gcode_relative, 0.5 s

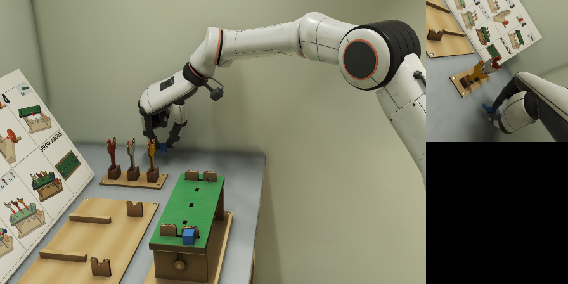R 748 -359 52, 14 -22 -97, 91 41 4, 3, tips 20 48 177, 23 80 178, 9 64 89, -14 60 80, -31 59 72. Base. Camera 301 630 534, 27 -87 -41, -96 -29 -1

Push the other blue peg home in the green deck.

G91 G1 X-43.2 Y22.5 Z49.9 A-0.4 B-0.4 C-8.7 S0.0
M100 (thumb) -0.1 2.7 -0.7
M100 (index) 0.7 -3.1 -1.3
M100 (ring) 0.4 1.3 0.0
